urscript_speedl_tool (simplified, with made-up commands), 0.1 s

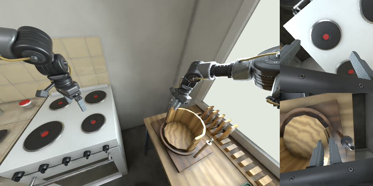R 237 473 442, -24 97 -10, -39 0 92, 12. L -325 340 338, 0 100 0, -87 0 50, 110. Base. Camera 682, 0 62 79, 100 0 0

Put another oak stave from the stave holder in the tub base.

right: speedl(in_tool([-0.005, 0.001, 0.027, 0.00, 0.00, 0.00]), a=5)
right: rq_move(255)
left: speedl(in_tool([0.000, 0.000, 0.000, 0.00, 0.00, 0.00]), a=5)
left: rq_move(0)
set_base([0.000, 0.000, 0.00])
